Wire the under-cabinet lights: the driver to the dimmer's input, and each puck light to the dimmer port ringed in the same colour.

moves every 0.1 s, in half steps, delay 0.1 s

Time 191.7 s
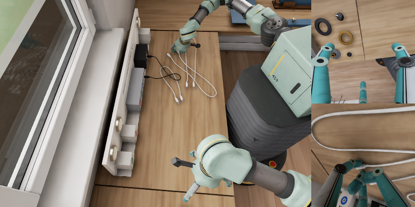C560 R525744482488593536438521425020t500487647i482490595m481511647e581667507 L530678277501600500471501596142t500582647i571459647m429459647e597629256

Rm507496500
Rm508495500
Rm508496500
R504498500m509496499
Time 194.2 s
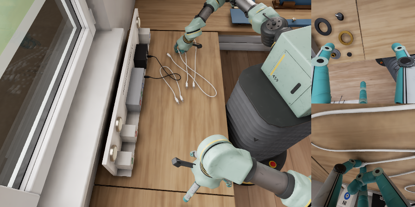C560 R525744482476592530436508424014t500487647i482490595m490506651e587664510 L530678277501600500471500596142t500582647i571459647m429459647e597629256

hold
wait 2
R504500500
R504496500
R504492500
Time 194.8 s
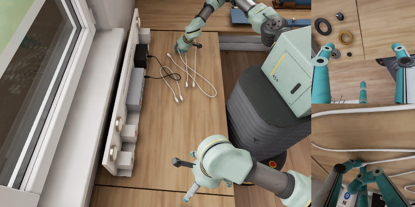C560 R525744482476592530436508424014t500486647i482490595m490506651e587664510 L530678277501600500471500596142t500582647i571459647m429459647e597629256

R502486500m505496498
R502472500m506496498
R502460498m507496498
R502464498m506497498
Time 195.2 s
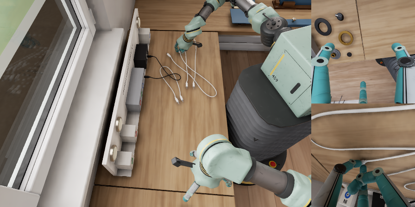C560 R525741482476592530436508424010t500488646i482490595m494503650e588664510 L530678277501600500471501596142t500582647i571459647m429459647e597629256

R502476498
hold
hold
hold
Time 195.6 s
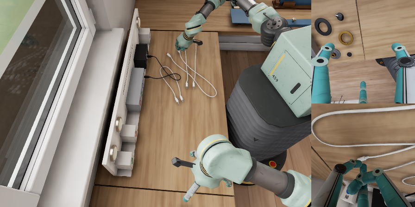C560 R525738482476592530436508424007t500488646i482490595m498502649e589663511 L530678277501600500471501596142t500582647i571459647m429459647e597629256

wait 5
Rm493504501
hold
Rm493504501
Rm493504500
Rm493504500
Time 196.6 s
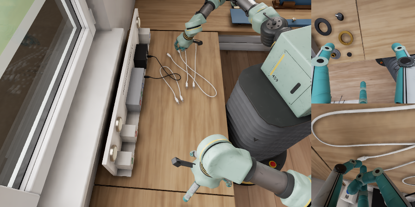C560 R525738482476592530436508424012t500488646i482490595m492506650e589663511 L530678277501600500471501596142t500582647i571459647m429459647e597629256

Rm493504500
Rm493504499
Rm493504499
Rm493503499
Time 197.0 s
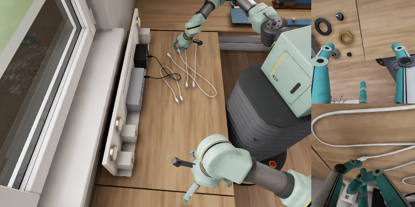C560 R525738482476592530436508424018t500488646i482490595m484510649e589663511 L530678277501600500471501596142t500582647i571459647m429459647e597629256

Rm497501498
hold
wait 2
R506504502502498496500
R510512504506496494500
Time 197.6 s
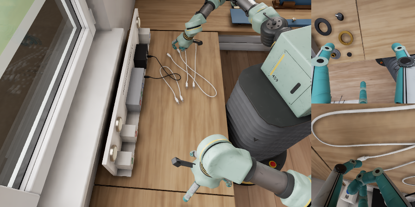C560 R525738482476592530436508424021t500488646i482490595m479512647e589663511 L530678277501600500471501596142t500582647i571459647m429459647e597629256

R510520504
R508524502504498496500
R506524500
R506520500
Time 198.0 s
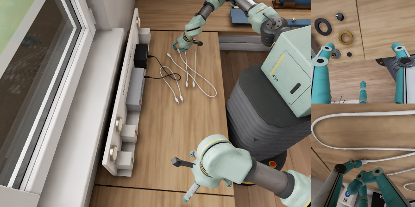C560 R526741482478592532438512423021t500488646i482490595m479512647e588663510 L530678277501600500471501596142t500582647i571459647m429459647e597629256

R504512498
hold
hold
hold
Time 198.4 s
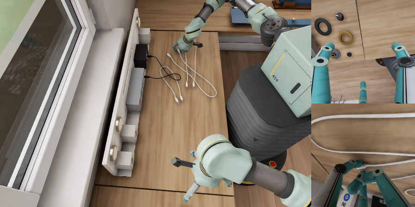C560 R527744482479592532438512423021t500488646i482490595m479512647e587664510 L530678277501600500471501596142t500582647i571459647m429459647e597629256

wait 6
R502498500
hold
hold
hold
Rm508495500
Rm507496501
Rm508495500
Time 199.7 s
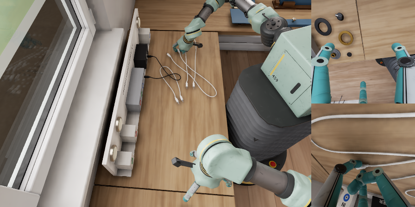C560 R527744482479592532438512423017t500489646i482490595m484509647e587664510 L530678277501600500471501596142t500582647i571459647m429459647e597629256

Rm506496499
Rm507496499
Rm509495498
Rm511494496
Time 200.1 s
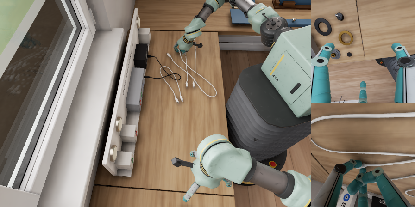C560 R527744482479592532438512423015t500488646i482490595m488507648e587664510 L530678277501600500471501596142t500582647i571459647m429459647e597629256

Rm512494495
Rm512494493
Rm509495494
Rm506496495
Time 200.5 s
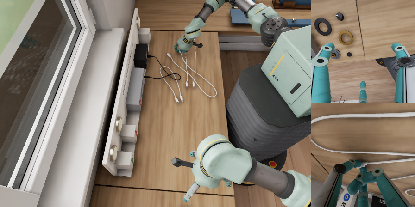C560 R527744482479592532438512423013t500487647i482490595m491506647e587664510 L530678277501600500471501596142t500582647i571459647m429459647e597629256

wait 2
R502500500
R502502500
R502504500
R502506500
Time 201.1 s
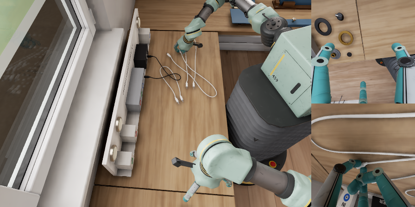C560 R527744482479592532438512423013t500487647i482490595m492506646e587664510 L530678277501600500471500596142t500582647i571459647m429459647e597629256

hold
Rm497499502
Rm495499503
Rm495499503
Rm496497501
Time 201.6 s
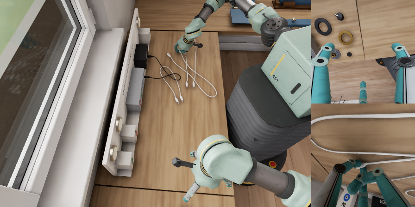C560 R527744483479592533437513423016t500487646i482490595m488507648e587664510 L530678277501600500471500596142t500582647i571459647m429459647e597629256

Rm499496499
R500506498m502496497
Rm504497496
Rm507498496
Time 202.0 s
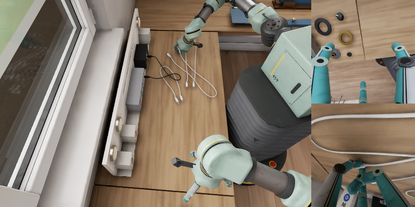C560 R527744483479592533437513423016t500487646i482490595m487505647e587664510 L530678277501600500471500596142t500582647i571459647m429459647e597629256

Rm509499495
Rm511499495
Rm511498496
Rm508496498
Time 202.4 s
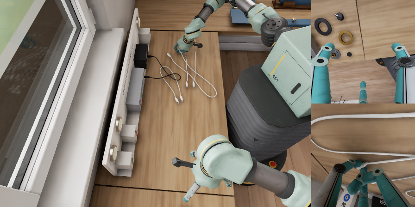C560 R527744483479592533437513423013t500487646i482490595m493508645e587665510 L530678277501600500471500596142t500582647i571459647m429459647e597629256

Rm504494500
Rm501493501
R502506500m498492501
Rm495491500
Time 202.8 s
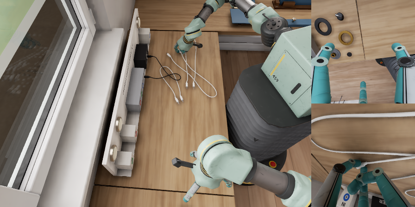C560 R526744482479592533438513423013t500486647i482490595m493506647e587665510 L530678276501600500471500596142t500582647i571459647m429459647e597629256

Rm493492499
Rm491494498
Rm492497499
Rm498501498
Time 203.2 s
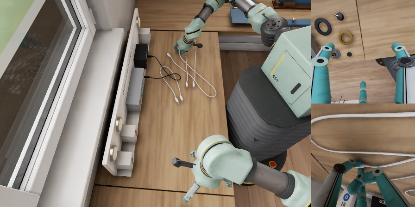C560 R527744482479592533438513423018t500487646i482490595m483501647e587664510 L530678277501600500471500596142t500582647i571459647m429459647e597629256

Rm506506498
Rm512508498
Rm515506499
R502504498m513506499
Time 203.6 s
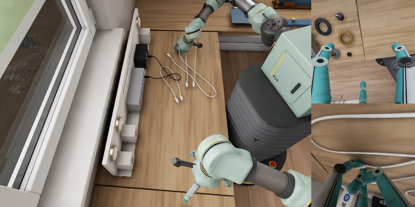C560 R527744483479592533437513423015t500487646i482490595m491510646e587664510 L530678277501600500471500596142t500582647i571459647m429459647e597629256

R502500498m510501500
R502496498m506496500
R502494498m502492500
R502492500m497490499
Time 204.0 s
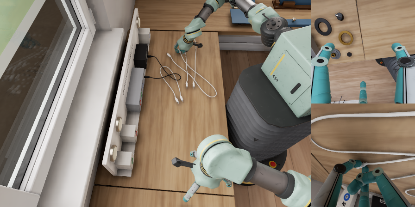C560 R526744482478592532437512423013t500487647i482490595m494509648e587664510 L530678277501600500471500596142t500582647i571459647m429459647e597629256

R502488500m493489498
R502486500m487492499
Rm488495499
Rm495503500
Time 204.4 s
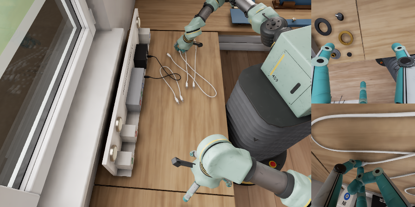C560 R527743482479592532438513423016t500488646i482490595m485499647e587664510 L530678277501600500471501596142t500582647i571459647m429459647e597629256

Rm505506500
R500496500m508506500
Rm507503500
Rm504501500
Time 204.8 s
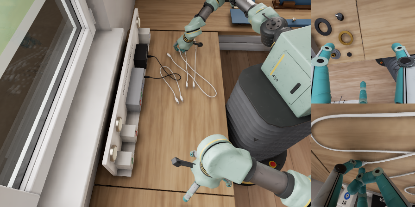C560 R526742482479592532438513423014t500488646i482490595m487505647e587664510 L530678277501600500471501596142t500582647i571459647m429459647e597629256

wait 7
R502494498
R502492500
R502486500
R502482500
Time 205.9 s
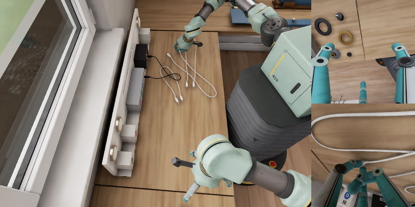C560 R526742483479592532438512423013t500488646i482490595m490505647e587664510 L530678277501600500471501596142t500582647i571459647m429459647e597629256

R502476500492508498500
R500472500486514494500
R498470502478522492500
R498468502476526490500
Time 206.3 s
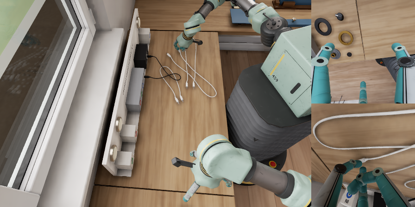C560 R526739483482594529434510425013t500488646i482490595m490505647e588663511 L530678277501600500471501596142t500582647i571459647m429459647e597629256

R498468500474528490500
R498468500472528488500
R498468500472528488500
R498470500472528488500
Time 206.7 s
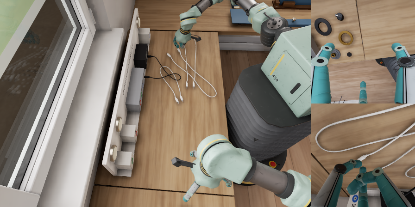C560 R526734483491598517424504435013t500488646i482490595m490505647e590662511 L530678277501600500471501596142t500582647i571459647m429459647e597629256

R498472500476526490500
R496476500478522492500
R498480500484518494500
R498486500488514496500
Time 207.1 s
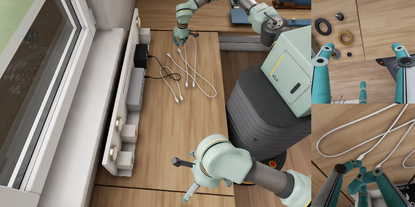C560 R525730483499600503415501447013t500488646i482490595m490505647e590661511 L530678277501600500471501596142t500582647i571459647m429459647e597629256

R502490498
R502494498496504498500
hold
hold
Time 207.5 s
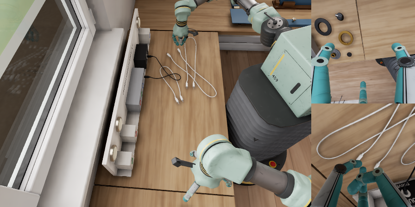C560 R525730482500600500414500450013t500488646i482490595m490505647e590661511 L530678277501600500471501596142t500582647i571459647m429459647e597629256

hold
Ri500500501
Rt500490503i505502515m491505503
Rt500467507i522512542m472517507
Rt500451505i565537552m452528503
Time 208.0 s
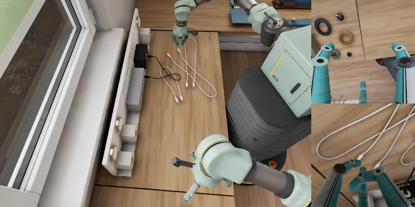C560 R525730482500600500414500450019t500482648i484491605m485508649e590661511 L530678277501600500471501596142t500582647i571459647m429459647e597629256

Rt500444497i576544536m450529496
Rt500461494i565538510m465520493
Rt500480494i536521495
hold
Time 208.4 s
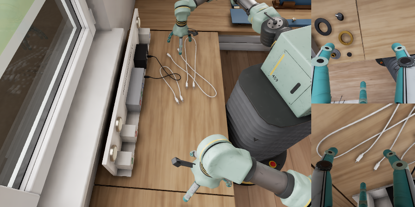C560 R525730482500600500414500450136t500421648i561535651m433539648e590661511 L530678277501600500471501596142t500582647i571459647m429459647e597629256

hold
R502502500t500505500i499499499m503498500
R502508500t500514500i491495499m510494499
R502514500t500513500i491495500
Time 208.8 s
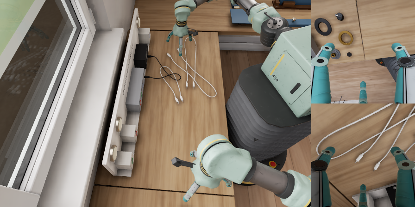C560 R525730483500600500414500450141t500422647i568539647m432539647e590661511 L530678277501600500471501596142t500582647i571459647m429459647e597629256

R502516498t500509499i491495499m509495499
R502516498t500505500i491495500m510494500
R504516498t500504500i491495500m511494500
R502518498t500505500i490494500m511494500
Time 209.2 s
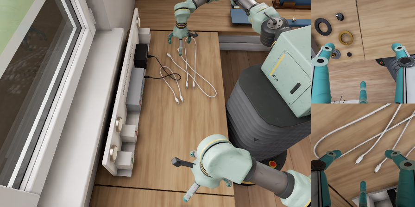C560 R525733483501600500414501450112t500435647i555532647m445531647e589661511 L530678277501600500471501596142t500582647i571459647m429459647e597629256

R502518498t500506500i490494500m510494500
R502512498t500507500i490494500m511494500
Rt500508500i490494499m511494497
Rt500509500i490494495m510494493
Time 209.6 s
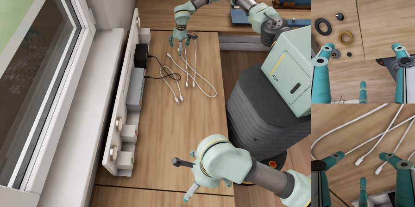C560 R525736482500600500414500450087t500443647i543525647m459524646e589662511 L530678277501600500471501596142t500582647i571459647m429459647e597629256

Rt500509500i490494491m511494488
Rt500508500i488494487m510494489
Rt500512494i490494491m510494494
Rt500512490i491495495m509495497
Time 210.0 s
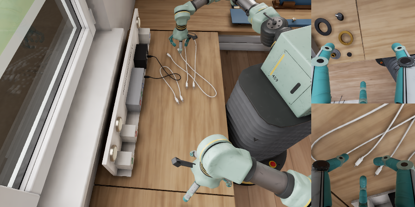C560 R525736482500600500414500450057t500454646i528517635m473516634e589662511 L530678277501600500471501596142t500582647i571459647m429459647e597629256

Rt500512488i493496499m505497499
Rt500511491m503498499
Rt500509496
Rt500507499
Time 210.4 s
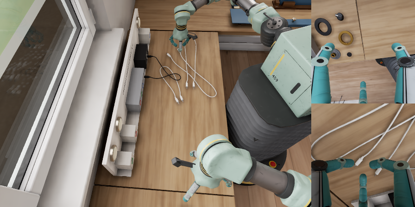C560 R525736482500600500414500450035t500470633i521512633m479512632e589662511 L530678277501600500471501596142t500582647i571459647m429459647e597629256

Rt500505500
Rt500496501i494497497m505497498
Rt500502500i499500500m500500501
R502502498i501500500
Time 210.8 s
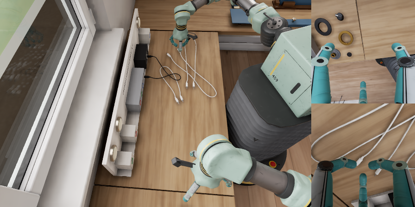C560 R525736482500600500414500450029t500473634i518510632m482510632e589662511 L530678277501600500471501596142t500582647i571459647m429459647e597629256

R502510500m498501501
R502518500
R500522502500502500500
R502522504
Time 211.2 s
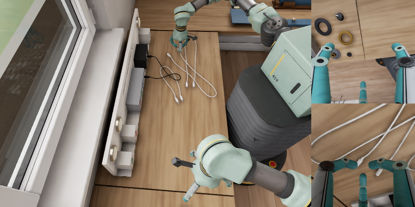C560 R525738482500600500414500450029t500477633i520511632m480511633e589662511 L530678277501600500471501596142t500582647i571459647m429459647e597629256

R502518504
R502516502
R502514500
R502510498
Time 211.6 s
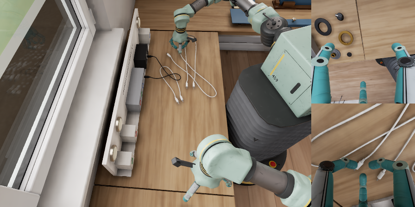C560 R525742483501600500413501450029t500477633i520511632m480511633e588663510 L530678277501600500471501596142t500582647i571459647m429459647e597629256

hold
hold
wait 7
R502500500
R500504500
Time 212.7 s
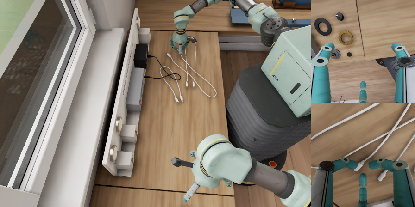C560 R525743483501600500413501450029t500477633i520511632m480511633e588663510 L530678277501600500471501596142t500582647i571459647m429459647e597629256

R502508500
R502508500
hold
hold
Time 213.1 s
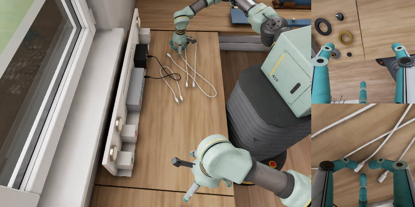C560 R525744483501600500413501450029t500477633i520511632m480511633e587663510 L530678277501600500471501596142t500582647i571459647m429459647e597629256

hold
hold
R502502498
R502504498
R502504498
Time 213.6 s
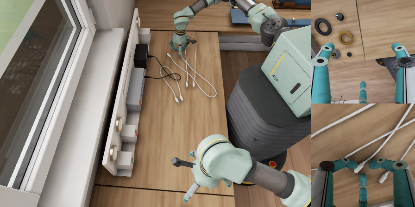C560 R525745483501600500413501450029t500477633i520511632m480511633e587663510 L530678277501600500471501596142t500582647i571459647m429459647e597629256

hold
hold
hold
R502500498
R502502498
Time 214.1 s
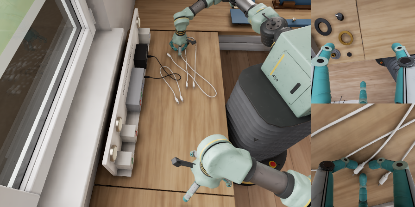C560 R525746483501600500413500450029t500477633i520511632m480511633e587664510 L530678277501600500471501596142t500582647i571459647m429459647e597629256

hold
hold
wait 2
R502500500
R502502500
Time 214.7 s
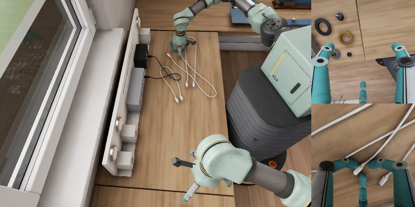C560 R525746483501600500413501450029t500477633i520511632m480511633e587664510 L530678277501600500471501596142t500582647i571459647m429459647e597629256

hold
R502500498
hold
hold
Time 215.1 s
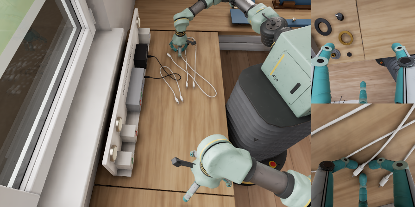C560 R525747483501600500413501450029t500477633i520511632m480511633e586664510 L530678277501600500471501596142t500582647i571459647m429459647e597629256

R502500498
R502502498
hold
R502500500
hold
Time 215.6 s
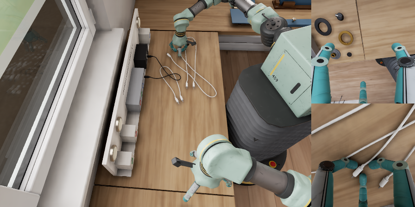C560 R525748483501600500413501450029t500477632i520511632m480511632e586664510 L530678277501600500471501596142t500582647i571459647m429459647e597629256

hold
hold
Rt500499500
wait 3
R502500500
R502502500
hold
Ri500501501m499501501
hold
hold
Rt500505501i496498501m504498501
hold
Rt500504500i496498500m504498500
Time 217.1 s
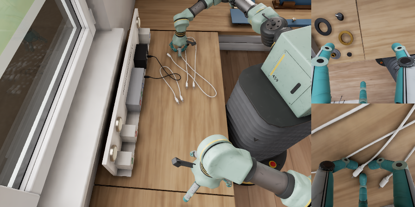C560 R525748483500600500413500450025t500480633i518510633m482510633e586664510 L530678277501600500471500596142t500582647i571459647m429459647e597629256

Rt500504500i496498500m504497500
Ri496498500m504498500
Rt500503500i496498500m504498500
Rt500498500i496498500m499500500
